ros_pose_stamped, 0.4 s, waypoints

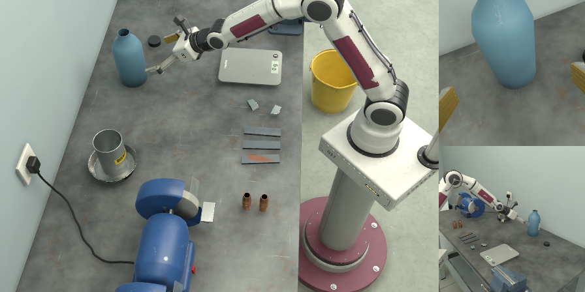R 419 -624 1019, 44 -69 -57, -84 -54 0, 144. Camera 995 461 2212, -35 -46 -82, -78 62 -2
pose: {position: {x: 0.4193, y: -0.6242, z: 1.0190}, orientation: {x: 0.778, y: -0.425, z: 0.404, w: 0.223}}
gripper: {position: 0.1437}

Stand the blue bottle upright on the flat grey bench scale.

pose: {position: {x: 0.4819, y: -0.7208, z: 0.9838}, orientation: {x: 0.778, y: -0.425, z: 0.404, w: 0.224}}
